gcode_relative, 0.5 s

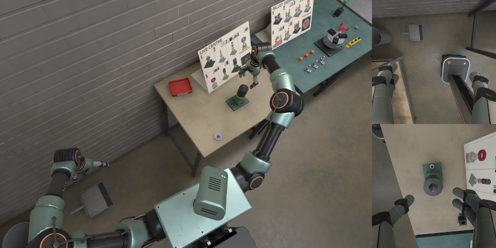R 521 -563 239, 0 0 -100, 100 3 0, 70, tips 0 -45 147, 12 42 147, -12 42 147. L 410 361 230, 0 0 -100, 0 -100 0, 126, tips 0 75 145, 12 -74 147, -12 -74 147. Base. Camera 40 107 1248, 35 -22 -91, -45 -89 4

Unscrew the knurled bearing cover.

T1 G91 G1 X-1.3 Y0.5 Z0.7 A0.0 B0.0 C0.0 S84.2
T1 M100 (index) 0.0 1.1 0.1
T1 M100 (middle) 0.0 1.1 0.1
